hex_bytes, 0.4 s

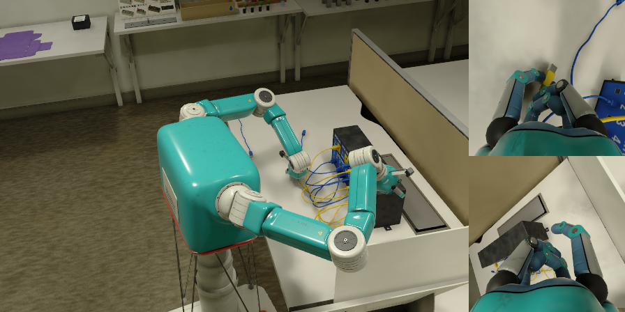R 445 991 1163, 60 77 23, -71 64 -28, 0, tips 0 18 96, 18 0 123, 0 -16 67, -18 0 123. L 185 1278 1648, 1 77 64, 2 -64 77, 0, tips 0 -18 96, 12 0 120, 0 16 67, -11 0 120. Base. Camera 2014, -4 58 81, 100 7 0

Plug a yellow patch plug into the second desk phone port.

800800800800800800FFF80080080080080080080080080080080080079EAC58B780471B90AFFF800800800800800800800800800800800800800800800
